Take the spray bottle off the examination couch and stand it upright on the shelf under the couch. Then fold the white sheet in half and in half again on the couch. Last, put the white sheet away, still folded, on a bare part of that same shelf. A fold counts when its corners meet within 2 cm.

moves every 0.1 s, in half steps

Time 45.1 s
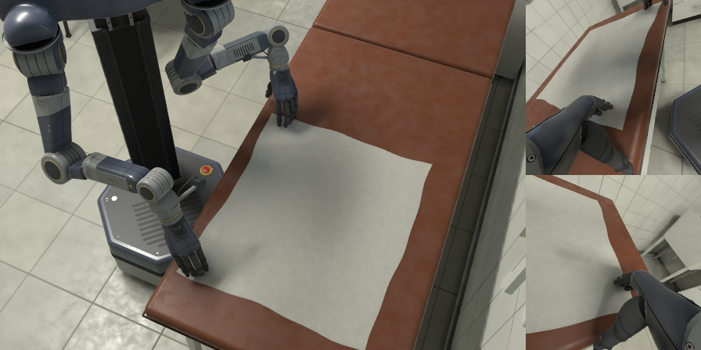C555 R455840426507599514546509411096t515488623i521606624m504611624r487607622l472605602e369806474 L510840551486599505465491593096t515512623i521394624m503387624r487393622l472396602e441806554

R464504517m498491502 L462504518m503512502e473490497
R464504517m498490502 L461504519502502504500m502513502e477492487
R466504515 L461504519m502513502e481494482
R466504515m498490501 L461504519m502513502e477492487
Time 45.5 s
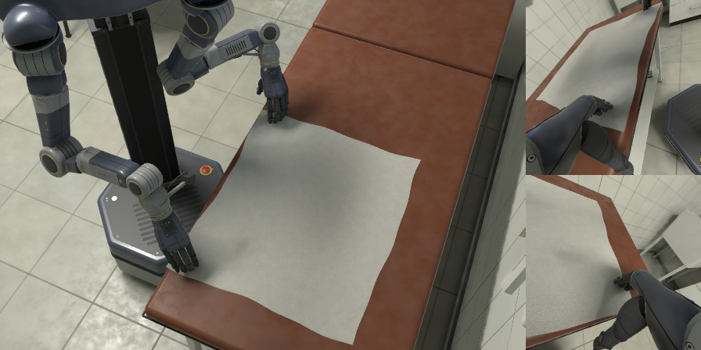C555 R449840429507599514546509412096t515488623i521606624m504608625r487607622l472605602e366809481 L503840554486599504465491593096t515512623i521394624m504391625r487393622l472396602e436805551

R464504517m498491501 L461504519e477492487
R474504514 L469504513m502512502e485494490
L483504508
R493504503 Lm501511501
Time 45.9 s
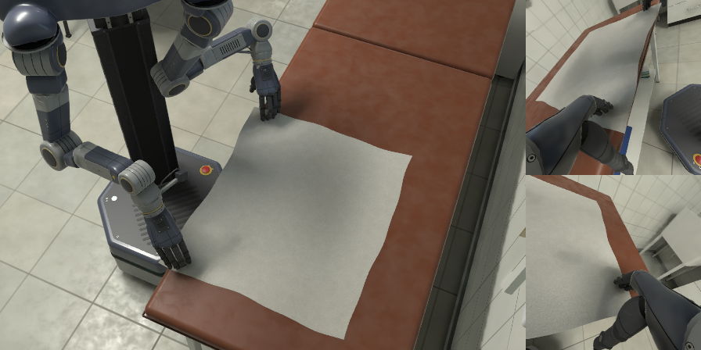C555 R444840431507599514546509412096t515488623i521606624m504605625r487607622l472605602e365810487 L498840556486599504465491593096t515512623i521394624m504394625r487393622l472396602e433804549

Rm499494501 L494504506
hold
Lm501509502
Rm499495501 Lm501508502
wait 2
Lm500508502
Rm498496501 Lm500507501
Rm498496502
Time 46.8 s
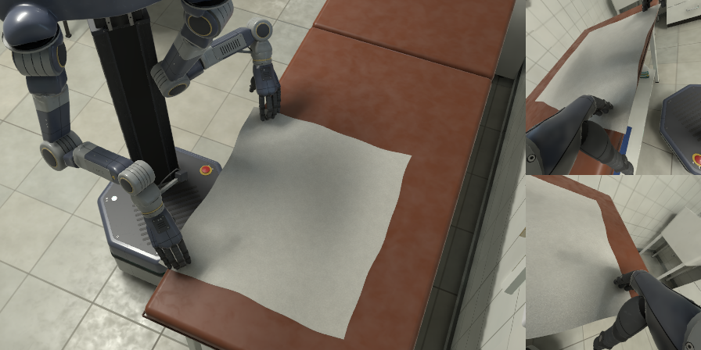C555 R444840431507599514546509411096t515488623i521606624m504605626r487607622l472605602e365810487 L497840557486599504465491593096t515512623i521394624m504395625r487393622l472396602e433804549

hold
hold
Rm498496501 Lm501506501
hold
Rm498497500
hold
Lm500506502
hold
Lm500505502
hold
Rm498497500 Lm500505501
hold
hold
hold
Rm498497501
Lm501504500
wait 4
